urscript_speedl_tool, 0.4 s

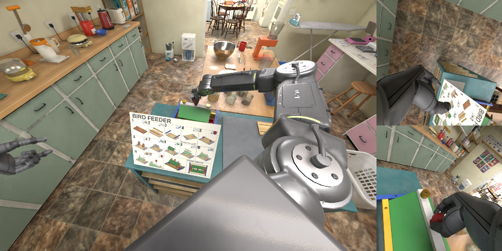R 44 505 573, 0 100 0, -36 0 93, 18, tips 13 24 104, 20 53 105, 3 57 106, -11 50 102, -24 51 92. L -424 331 178, 60 40 69, 32 -91 25, 25, tips 13 -13 105, 13 -66 106, 6 -37 62, -8 -34 56, -18 -33 50. Base. Head -35 52. Camera 686, 0 79 62, 100 0 0

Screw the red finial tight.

speedl(in_tool([0.001, 0.001, 0.000, -0.02, -0.01, 0.24]), a=5) # right
rq_move(255) # right
set_thumb([-0.009, 0.003, 0.005]) # right
set_index([-0.001, -0.002, 0.003]) # right
set_middle([0.000, -0.003, 0.003]) # right
set_ring([0.000, -0.010, 0.000]) # right
set_little([0.000, -0.007, 0.000]) # right
speedl(in_tool([0.000, 0.000, 0.000, 0.00, 0.00, 0.00]), a=5) # left
rq_move(175) # left
set_thumb([0.000, 0.000, 0.000]) # left
set_index([0.000, 0.000, 0.000]) # left
set_middle([0.000, 0.000, 0.000]) # left
set_ring([0.000, 0.000, 0.000]) # left
set_little([0.000, 0.000, 0.000]) # left
set_base([0.000, 0.000, 0.000])
set_head([0.00, 0.00])
